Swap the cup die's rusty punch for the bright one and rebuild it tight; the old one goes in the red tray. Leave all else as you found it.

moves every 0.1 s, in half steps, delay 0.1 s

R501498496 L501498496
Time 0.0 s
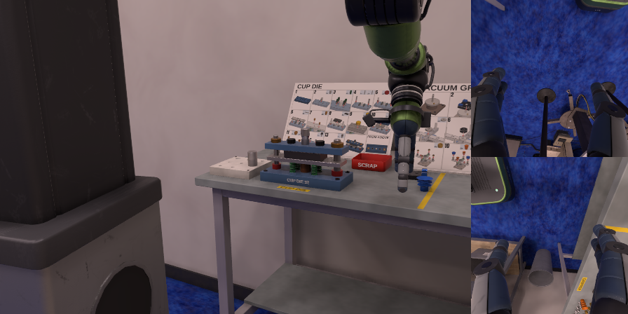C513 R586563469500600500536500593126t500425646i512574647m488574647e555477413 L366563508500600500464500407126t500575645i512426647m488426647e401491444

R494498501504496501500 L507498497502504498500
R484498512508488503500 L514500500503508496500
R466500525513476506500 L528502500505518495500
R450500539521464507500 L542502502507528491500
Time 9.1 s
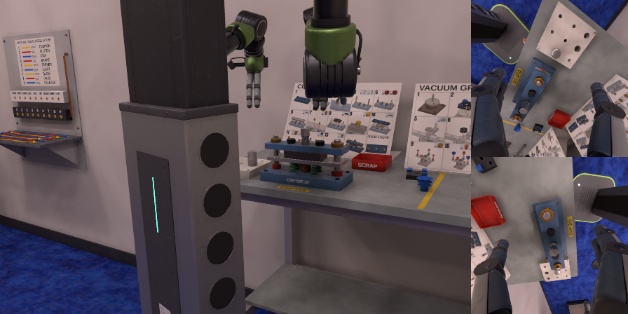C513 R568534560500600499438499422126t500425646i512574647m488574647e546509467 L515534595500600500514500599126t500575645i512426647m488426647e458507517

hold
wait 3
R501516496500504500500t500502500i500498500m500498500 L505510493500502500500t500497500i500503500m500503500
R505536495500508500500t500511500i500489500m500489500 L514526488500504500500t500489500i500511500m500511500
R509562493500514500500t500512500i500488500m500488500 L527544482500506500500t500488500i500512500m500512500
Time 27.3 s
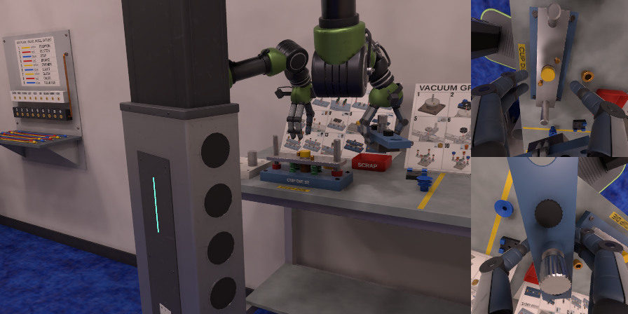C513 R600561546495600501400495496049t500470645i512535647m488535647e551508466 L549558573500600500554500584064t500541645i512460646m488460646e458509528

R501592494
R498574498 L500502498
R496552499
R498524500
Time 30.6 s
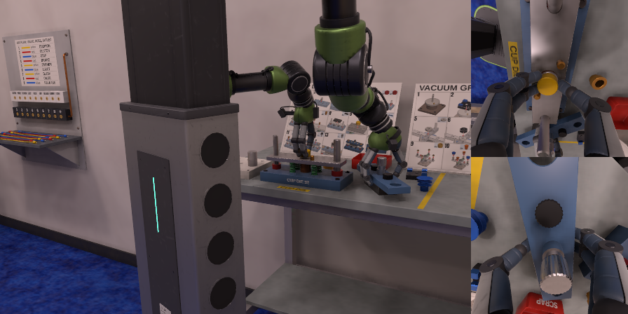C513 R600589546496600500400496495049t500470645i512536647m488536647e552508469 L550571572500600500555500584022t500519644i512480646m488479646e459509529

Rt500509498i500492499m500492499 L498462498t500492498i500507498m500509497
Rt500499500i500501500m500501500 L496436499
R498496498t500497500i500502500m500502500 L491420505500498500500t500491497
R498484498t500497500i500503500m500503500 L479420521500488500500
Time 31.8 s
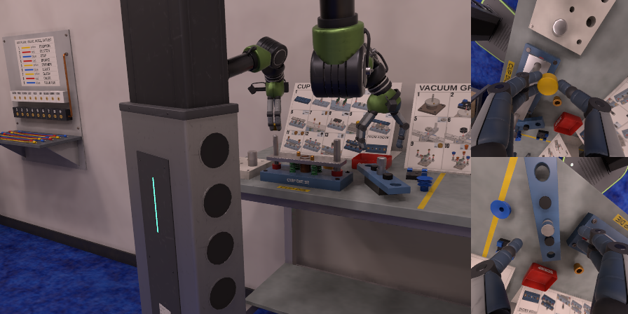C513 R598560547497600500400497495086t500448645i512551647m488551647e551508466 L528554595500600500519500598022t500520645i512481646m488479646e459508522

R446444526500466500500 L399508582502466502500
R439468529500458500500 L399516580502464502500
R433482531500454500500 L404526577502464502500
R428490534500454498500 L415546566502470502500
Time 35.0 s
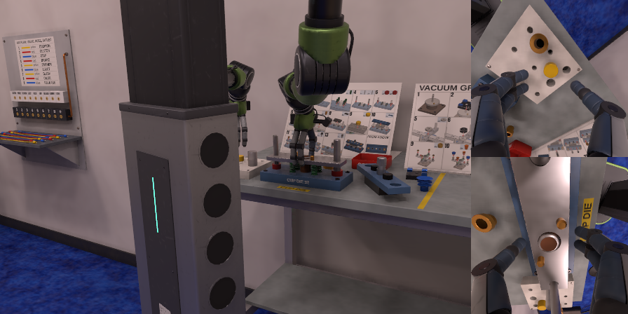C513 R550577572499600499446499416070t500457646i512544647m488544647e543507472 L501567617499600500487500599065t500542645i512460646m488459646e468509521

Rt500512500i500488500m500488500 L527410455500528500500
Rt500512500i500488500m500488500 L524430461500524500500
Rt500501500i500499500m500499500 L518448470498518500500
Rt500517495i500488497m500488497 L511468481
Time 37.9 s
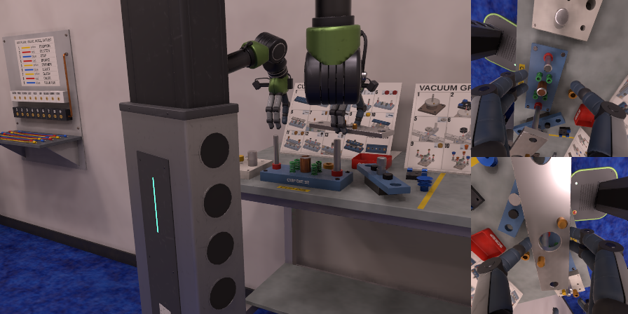C513 R578550544498600500422498437051t500466645i512534647m488534647e545510452 L535550584499600501546500589065t500542645i512460646m488459646e455507521

R590508408500530498500 L579528433498520498500
R588508410500530498500 L560546448
R579506417500528498500 L541558466
R567504427500524498500 L525554481
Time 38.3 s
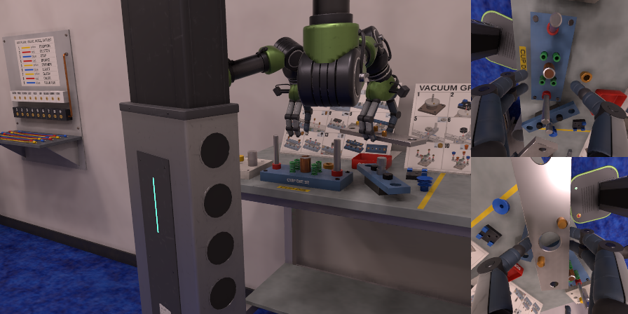C513 R595553529498600500412498452051t500466645i512534647m488534647e542510445 L548556573499600501555500584065t500542645i512460646m488459646e457509528

R553502441498518500500 L512538490
R539498457498512500500 L503520496
R522496473498508498500
hold
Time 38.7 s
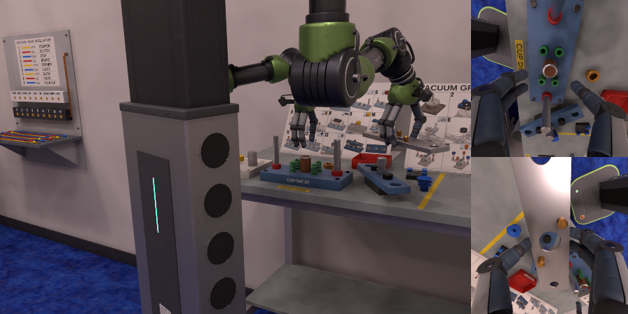C513 R604554519498600500408498461051t500466645i512534647m488534647e540510442 L551563572500600500555500584065t500542645i512460646m488459646e459509529

hold
R500492498
hold
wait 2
L498498498
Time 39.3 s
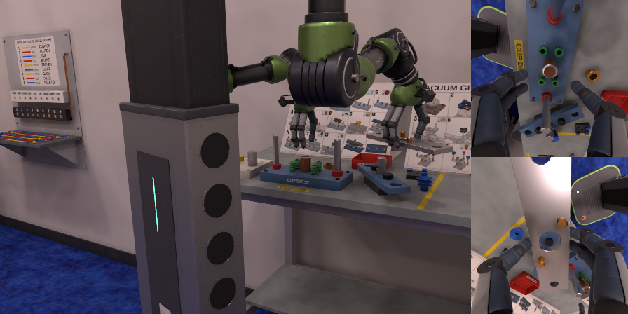C513 R605555518499600500407499462051t500466645i512534647m488534647e539510442 L551563572500600500555500584065t500542645i512460646m488459646e459509529

R496492499
R496490501
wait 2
R496492499
hold
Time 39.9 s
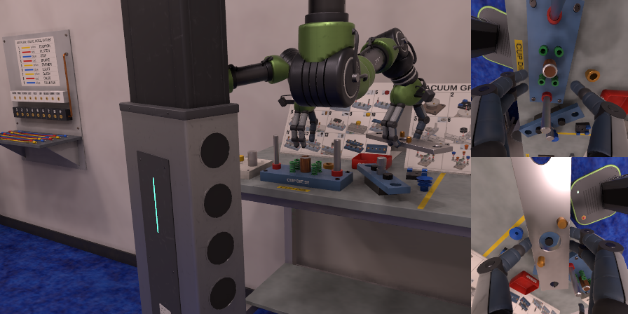C513 R605555519499600500407499462051t500466645i512534647m488534647e539510442 L551563572500600500555500584065t500542645i512460646m488459646e459509529

hold
L498516502
L498532502
L497544504
L497546504
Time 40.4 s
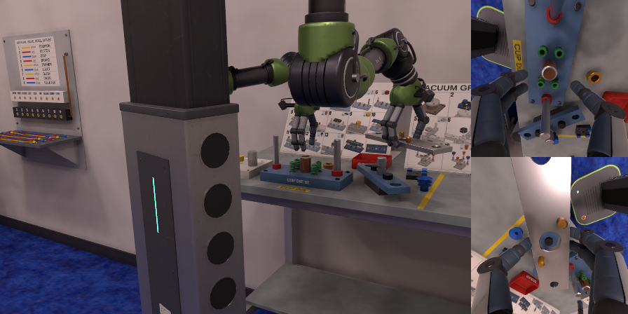C513 R605555519499600500407499462051t500466645i512534647m488534647e539510442 L551566572500600500555500584065t500542645i512460646m488459646e459509529

L497544504
L496538501
L496534499
L496530497
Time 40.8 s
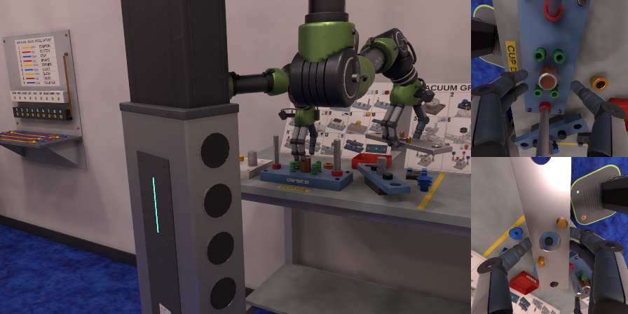C513 R605555519499600500407499462051t500466645i512534647m488534647e539510442 L551574573500600500555500584065t500542645i512460646m488459646e460509529

L496520497
hold
hold
Lt500496500i500504500m500504500
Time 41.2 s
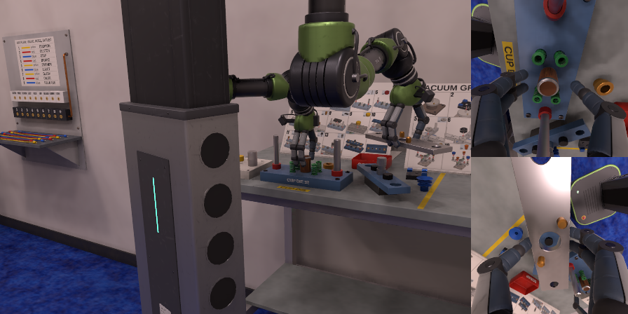C513 R605555519499600500407499462051t500466645i512534647m488534647e539510442 L550577573500600500555500584065t500542645i512460646m488459646e460509529

Lt500488500i500512500m500512500
Lt500488500i500512500m500512500
Lt500488500i500512500m500512500
Lt500488500i500512500m500512500
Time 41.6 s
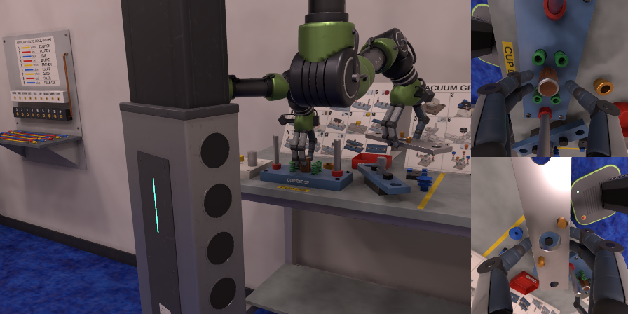C513 R605555519499600500407499462051t500466645i512534647m488534647e539510442 L550577573500600500555500584044t500531645i512470647m488469647e460509529

Lt500488500i500512500m500512500
Rt500541483m500465488 Lt500488500i500512500m500512500
Lt500497500i500502500m500502500
Lt500493497i500505498m500505498
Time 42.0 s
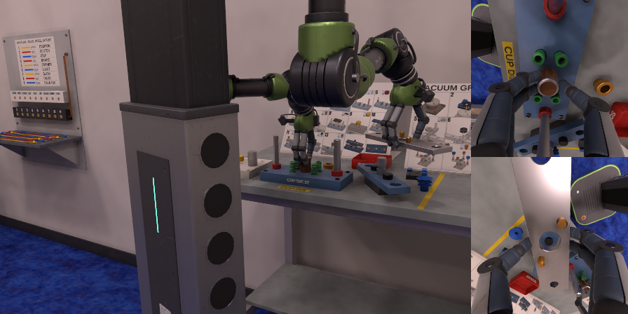C513 R605555519499600500407499462051t500466645i512534647m488534647e539510442 L550577573500600500555500584024t500521646i512480648m488479648e460509529

Lt500485493i500511495m500511495
Lt500480490i500515493m500515493
Li500515494m500515494
Lt500480492i500517494m500517494
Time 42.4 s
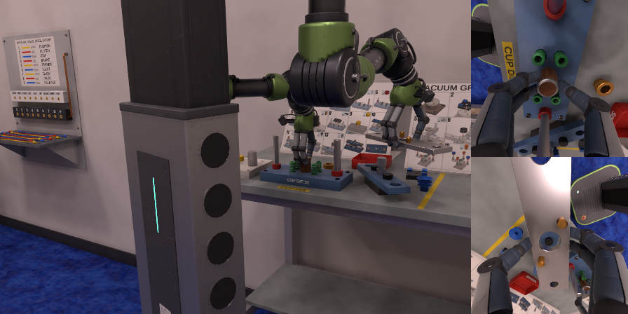C513 R605555519499600500407499462051t500466645i512534647m488534647e539510442 L550577573500600500555500584022t500519644i512480646m488480646e460509529

hold
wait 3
L498496502
hold
hold
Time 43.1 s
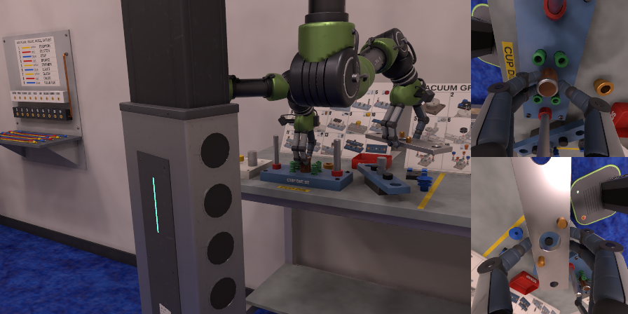C513 R605555519499600500407499462051t500466645i512534647m488534647e539510442 L550577573500600500555500584022t500519644i512480646m488480646e460509529

hold
L498482500
L498466500
L498448500
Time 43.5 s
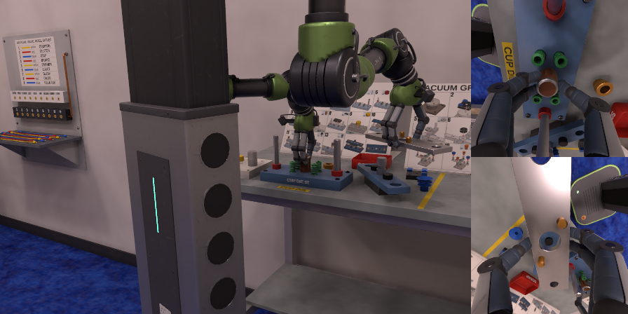C513 R605555519499600500407499462051t500466645i512534647m488534647e539510442 L550577573500600500555500584022t500519644i512480646m488480646e460509529

L500438500
L508420503
L519412511502498498500
L551426528507498495500
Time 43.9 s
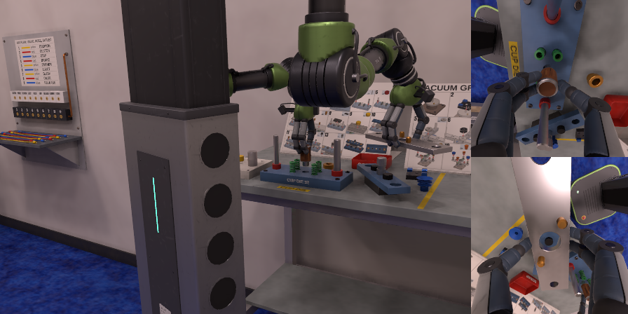C513 R605555519499600500407499462051t500466645i512534647m488534647e539510442 L551567573500600500555500584022t500519645i512480646m488479646e460509529

L578454544511498494500
L601478555513500492500
L608492560516500490500
L609502558520500487500
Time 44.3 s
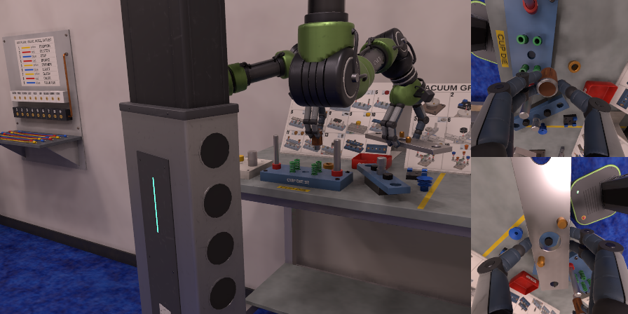C513 R605555519499600500407499462051t500466645i512534647m488534647e539510442 L563558580503600505554494584022t500519645i512480646m488479646e470510533

L607510554525500483500
L606516552529500480500
L608520550529500480500
L608520550529500480500
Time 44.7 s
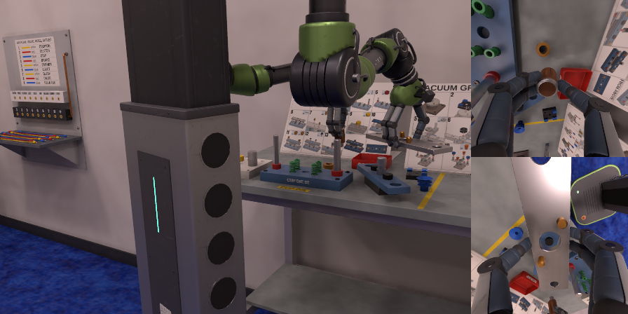C513 R605555519499600500407499462051t500466645i512534647m488534647e539510442 L582560591511598519553478582022t500519644i512480646m488479646e484510538

L608520548527502480500
L599520545525502481500
L585518539523502483500
L564514530518502486500
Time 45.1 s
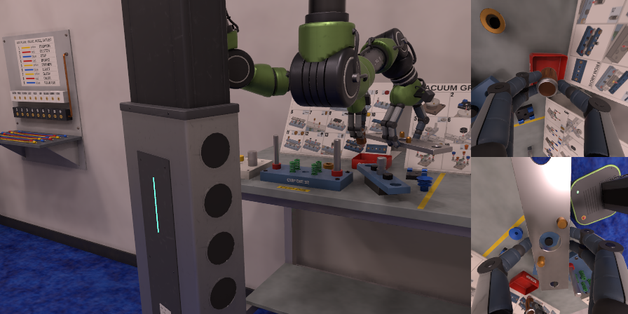C513 R605555519499600500407499462051t500466645i512534647m488534647e539510442 L601564601521592534549460577022t500519644i512480646m488479646e499507542

L546508519514502490500
L523504509
hold
hold
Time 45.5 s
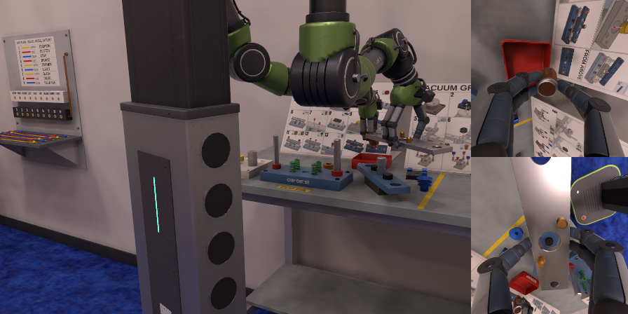C513 R605555519499600500407499462051t500466645i512534647m488534647e539510442 L611566605527587542547450573022t500519644i512480646m488479646e508503544

hold
hold
hold
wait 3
L496512499t500482493i500518494m500519494
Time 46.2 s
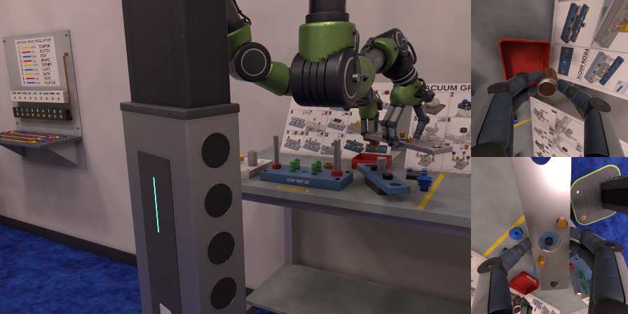C513 R605555519499600500407499462051t500466645i512534647m488534647e539510442 L611566605527587542547450573022t500519644i512480646m488479646e508503544

L496528499
L496544499
L496550499
L496546499
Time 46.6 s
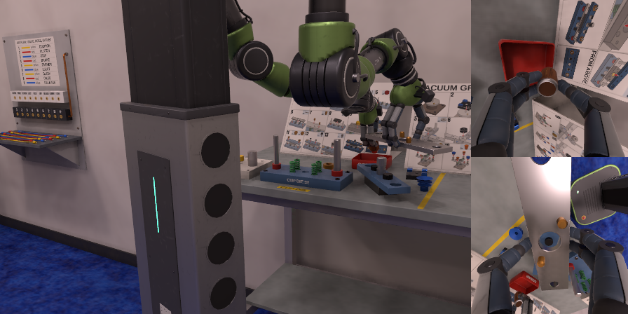C513 R605555519499600500407499462051t500466645i512534647m488534647e539510442 L611572606527587542547450573022t500519645i512481647m488480647e509503545

L496538497
L496528497
L496522497
L494514497
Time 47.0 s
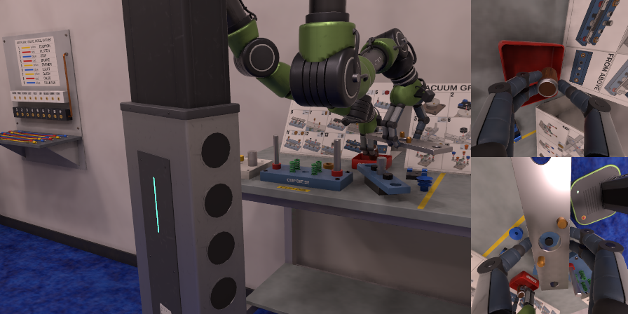C513 R605555519499600500407499462051t500466645i512534647m488534647e539510442 L611580606527587542547450573022t500519645i512481647m488480647e513501546

hold
hold
hold
hold
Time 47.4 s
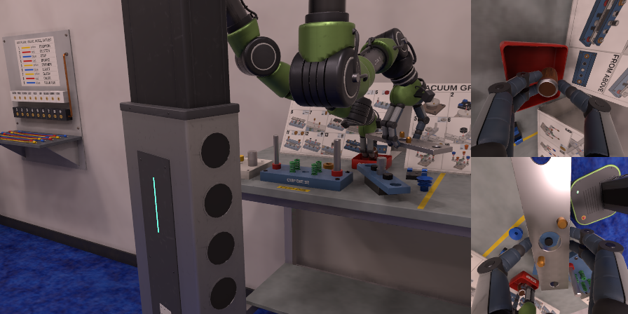C513 R605555518499600500407499462051t500466645i512534647m488534647e539510442 L611581605527586542547450572022t500519645i512481647m488480647e514500546

L496496499
hold
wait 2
L498498500t500488496i500511496m500511496
Lt500498500i500502500m500502500
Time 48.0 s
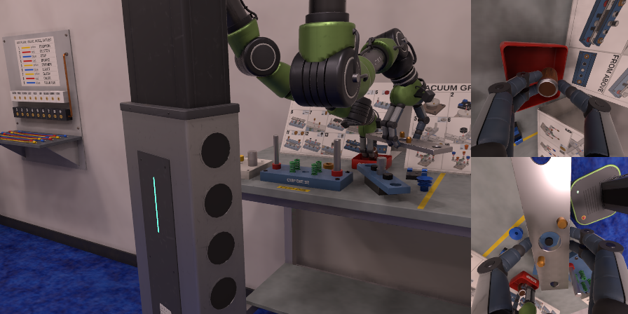C513 R605555519499600500407499462051t500466645i512534647m488534647e539510442 L611581605527587542547450573022t500519645i512481647m488480647e514500546

Lt500501500i500499500m500499500
Lt500502500i500498500m500498500
Lt500503500i500497500m500497500
Lt500506500i500494500m500494500
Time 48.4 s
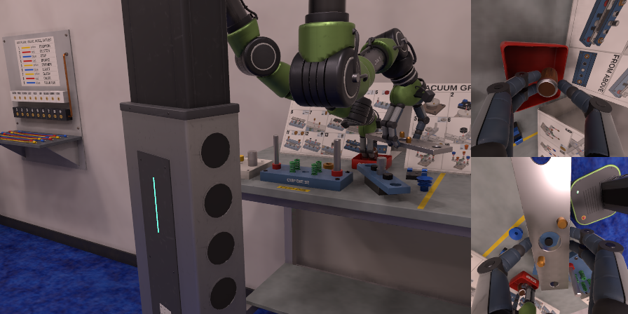C513 R605555518499600500407499462051t500466645i512534647m488534647e539510442 L611581605527587542547450573027t500522645i512478647m488477647e514500546

Lt500515500i500484499m500485499
Lt500514500i500482499m500484499
Li500484498m500486498
Li500490498
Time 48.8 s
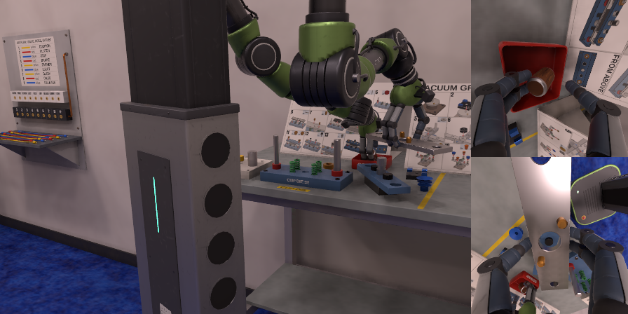C513 R605555519499600500407499462051t500466645i512534647m488534647e539510442 L611581606527587542547450573055t500535645i512462647m488463647e514500547

L494496497i500494499
L493488493i500497500
L489480490i500500501m500501500
L490472486i500502501
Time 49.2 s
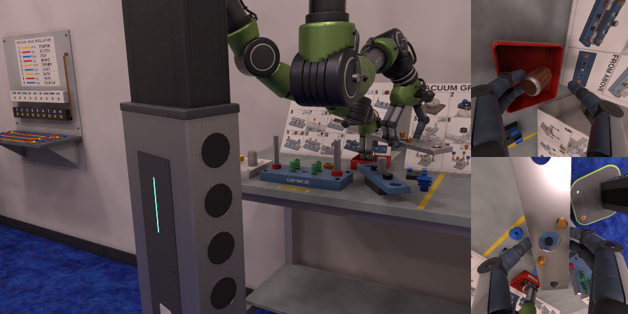C513 R605555519499600500407499462051t500466645i512534647m488534647e539510442 L611580605527587542547450573064t500537645i512455646m488456645e514500546

L488466486i500504501m500504501
L490456486i500505500m500504501
L488444488500498500500i500506500m500505501
L488422488
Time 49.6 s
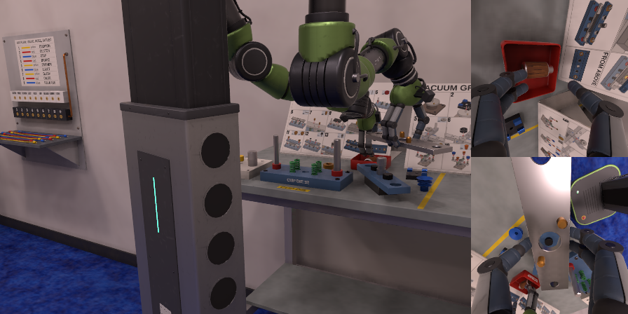C513 R605555518499600500407499462051t500466645i512534647m488534647e539510442 L609574603527587542547450573061t500537645i512459646m488460646e509503544

L476410486498498502500t500505500i500499500m500498500
L452410481489496506500m500497500
L425426473478492511500
L402450467469488516500
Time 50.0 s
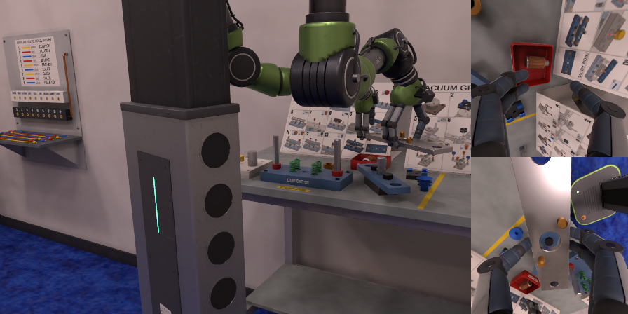C513 R605555519499600500407499462051t500466645i512534647m488534647e539510442 L604560600525589539546454575064t500541645i512460646m488460647e501506542

Rt500540484i500465487 L386472465463486519500
L377486468460486522500
L375490472460486522500
L372494479460486524500
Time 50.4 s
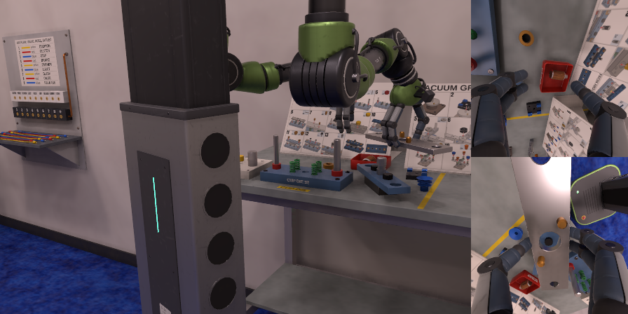C513 R605555518499600500407499462051t500466645i512534647m488534647e539510442 L585555594513597521544476587066t500542645i512459646m488459647e490509539

L370496487465484521500
L367498495474480514500
L364498502485476508500
L363500512493472505500
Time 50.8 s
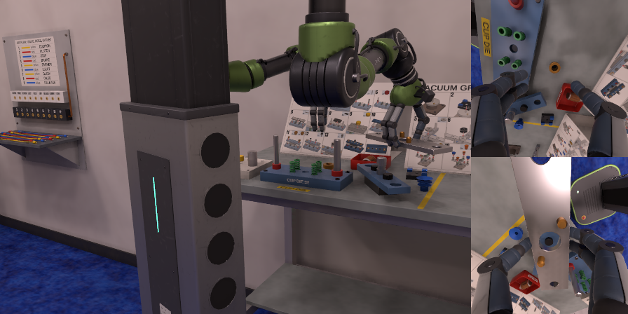C513 R605555519499600500407499462051t500466645i512534647m488534647e539510442 L563554591502600503536497593066t500542645i512459646m488459647e480510537

L362500520497472504500
L365502527500472502500
L366502531500472502500
L366504533500472502500
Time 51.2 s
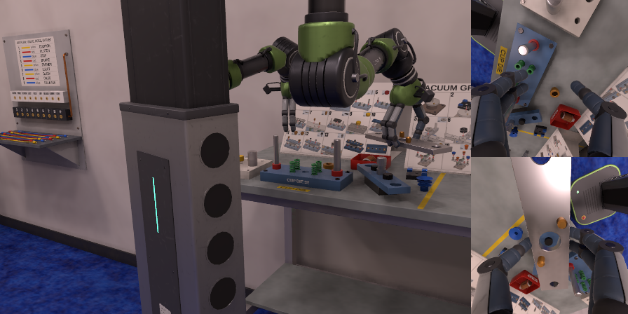C513 R605555519499600500407499462051t500466645i512534647m488534647e539510442 L539554595500600500520500598066t500542645i512459646m488459647e467510529

L372510530500474500500
L385526524502480500500
L404538518502488500500
L430542512502494502500
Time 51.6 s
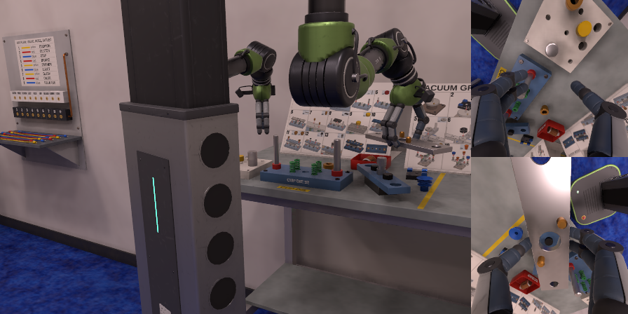C513 R605555519499600500407499462051t500466645i512534647m488534647e539510442 L518557600501600500506500600066t500542645i512459646m488459647e460508519

L455534506
L477520503
hold
hold
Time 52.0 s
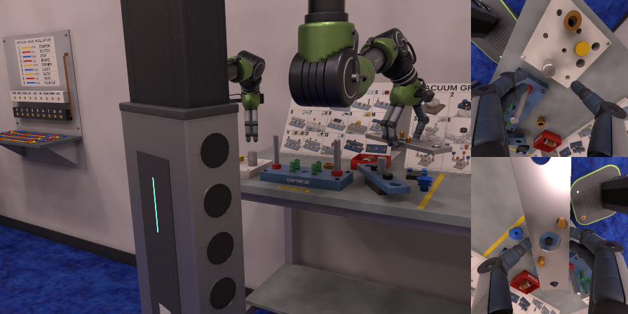C513 R605555519499600500407499462051t500466645i512534647m488534647e539510442 L511563601500600500505500600066t500542645i512459646m488459647e459507514

hold
L496516497
L496532499
L496546499
L496550499500500498500
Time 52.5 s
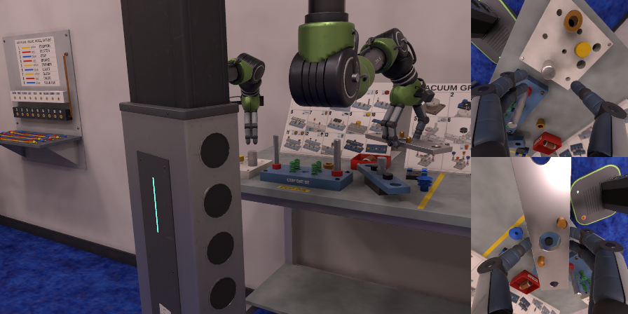C513 R605555519499600500407499462051t500466645i512534647m488534647e539510442 L511565601499600500505500600066t500542645i512459646m488459647e459507514

L496548497
L498542498
L498536498
L498530498
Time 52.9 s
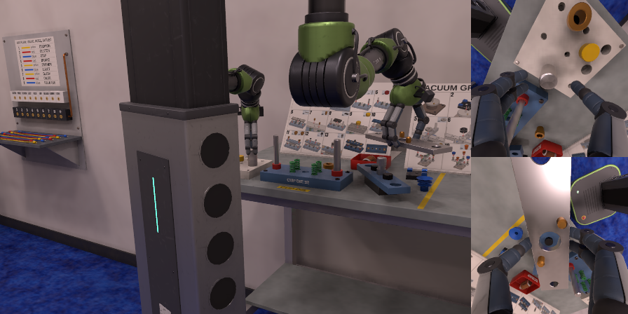C513 R605555519499600500407499462051t500466645i512534647m488534647e539510442 L510574601500600500505500600066t500542645i512459646m488459647e459507514

L498520498
hold
hold
Lt500496500i500504500m500504500
